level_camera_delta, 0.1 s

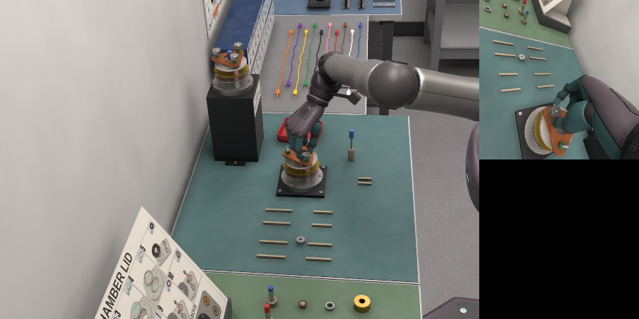R 86 1056 1420, 0 100 0, -78 0 -62, 11, tips 9 29 125, 21 66 126, 7 44 71, -10 42 63, -21 40 57. Base. Camera 1180, -5 60 80, 100 8 0

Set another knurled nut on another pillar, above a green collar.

R500500500500500500503t506498499i495501500m500499503r500500502l500498502 B500500500
